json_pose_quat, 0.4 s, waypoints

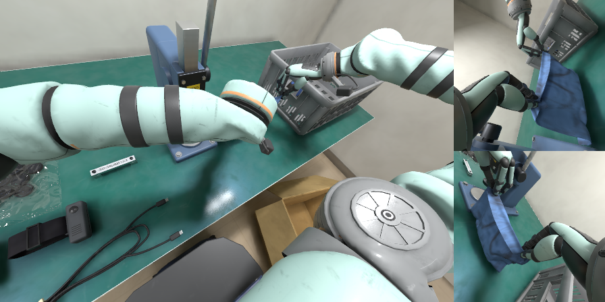R 449 -447 153, 13 8 -99, 87 47 15, 0, tips 12 34 105, 18 41 105, 3 42 105. L 449 -287 155, 44 -16 -89, -47 80 -37, 0, tips 11 -33 105, 18 -42 105, 3 -41 105. Camera 234 -50 426, 36 -41 -84, -52 -83 19
{"right": {"position": [0.449, -0.447, 0.153], "rotation": [0.037, 0.509, 0.857, 0.068], "gripper": 0.000, "thumb": [0.012, 0.034, 0.105], "index": [0.018, 0.041, 0.105], "middle": [0.003, 0.042, 0.105]}, "left": {"position": [0.449, -0.287, 0.155], "rotation": [0.193, -0.280, 0.930, -0.142], "gripper": 0.000, "thumb": [0.011, -0.033, 0.105], "index": [0.018, -0.042, 0.105], "middle": [0.003, -0.041, 0.105]}}

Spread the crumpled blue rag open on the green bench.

{"right": {"position": [0.386, -0.444, 0.079], "rotation": [0.018, 0.539, 0.841, 0.039], "thumb": [0.017, 0.068, 0.086], "index": [0.015, 0.019, 0.093], "middle": [0.004, 0.030, 0.099]}, "left": {"position": [0.387, -0.283, 0.080], "rotation": [0.113, -0.266, 0.954, -0.082], "thumb": [0.017, -0.067, 0.086], "index": [0.014, -0.019, 0.092], "middle": [0.004, -0.031, 0.099]}}
